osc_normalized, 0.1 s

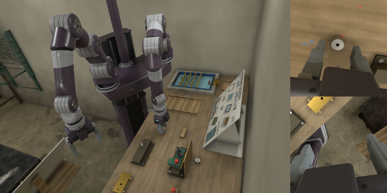R 322 -434 296, 0 0 -100, 0 -100 0, 94. L 257 -13 47, 0 0 -100, 49 -87 0, 46. Base. Camera 956 -470 904, -71 39 -59, 57 81 -15

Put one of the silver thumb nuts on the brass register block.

[0.000, 0.000, 0.000, 0.000, 0.000, 0.000, -1.00, 0.001, 0.004, 0.004, 0.000, 0.000, 0.000, 0.03, 0.000, 0.000, 0.000]
